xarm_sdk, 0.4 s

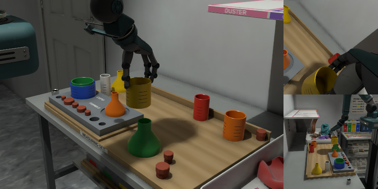R 460 37 199, -1 -1 -100, 100 7 -1, 64, tips 15 6 125, 21 85 126, 4 85 125. Base. Camera -62 -587 477, 61 71 -37, 76 -65 1
arm.set_servo_cartesian([460.4, 36.9, 198.9, -179.6, 0.6, 94.0])
arm.set_gripper_position(571)
arm.move_thumb(15.4, 5.6, 124.6)
arm.move_index(21.0, 85.0, 125.6)
arm.move_middle(3.7, 85.1, 125.4)
base.move(0.0, 0.0, 0.0)

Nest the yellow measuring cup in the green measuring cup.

arm.set_servo_cartesian([464.3, 116.0, 199.2, -179.9, 0.7, 104.6])
arm.set_gripper_position(438)
arm.move_thumb(15.5, 18.8, 124.5)
arm.move_index(21.3, 75.6, 125.1)
arm.move_middle(3.9, 81.3, 125.0)
base.move(0.2, 0.0, 0.0)
